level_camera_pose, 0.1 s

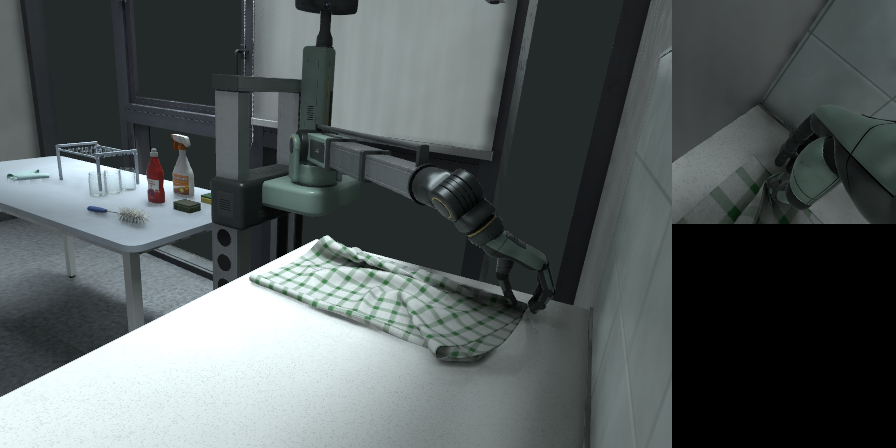R 366 359 737, 16 98 -6, 92 -17 -34, 17, tips 15 31 124, 21 63 125, 4 63 125, -13 64 122. Camera 1292, 2 30 95, 100 -7 0
R591590434516598494592483466017t500500500i500500500m500500500r500500500

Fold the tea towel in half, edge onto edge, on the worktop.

R591588434516598494592483466026t500493500i500505500m500504500r500505500
